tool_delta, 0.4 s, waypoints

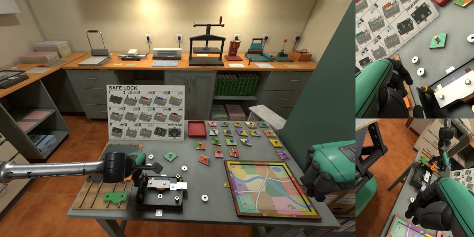R 289 315 155, 0 100 0, -100 0 8, 0, tips 15 59 118, 22 44 122, 5 40 120, -10 42 57, -21 42 51. L -140 510 327, 0 100 0, -4 0 -100, 24, tips 16 -20 106, 16 -74 108, 6 -43 74, -10 -40 67, -21 -39 60. Base. Head 6 34. Camera 1397, 0 60 80, 100 1 0

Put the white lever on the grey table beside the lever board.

R500500500t502504498i499497499m500501500r500500500l500500500 L545512507500500500501t500501500i500500499m500500500r500500499l500500500 B500500500
